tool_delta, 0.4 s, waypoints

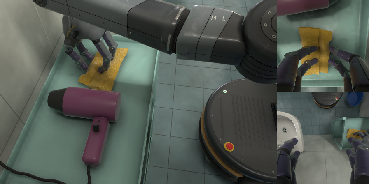R -24 233 801, 0 100 0, -15 0 -99, 151, tips 22 -87 176, 22 87 176, -22 87 176, -22 -87 176. L -132 531 500, 7 100 -6, -95 8 29, 33, tips 22 26 176, 22 -26 176, -22 -25 176, -22 27 176. Camera 1356, -1 81 59, 100 1 0

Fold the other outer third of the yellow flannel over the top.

R499500500 L500500503500500500501t500500500i500499500m500497500r500501500
